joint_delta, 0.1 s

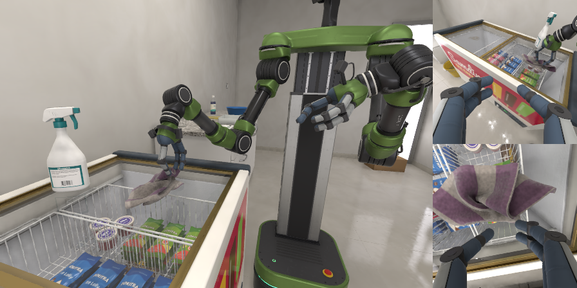R joints 34 30 100 20 -96 163, 567 -497 915, -2 9 -100, -99 12 3, 35, tips 0 -27 145, 12 25 147, -12 25 147. L joints -15 36 106 72 -107 71, 598 -109 1098, 45 -72 -53, -85 -53 0, 40, tips 0 29 145, 12 -28 147, -12 -28 147. Torso joints 512. Camera 1123 -187 1163, -93 -27 -25, -29 96 1

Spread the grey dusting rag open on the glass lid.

R498488492498518487501t500500499i500500500m500501499 L500500500500500500501t500500500i500500500m500500500
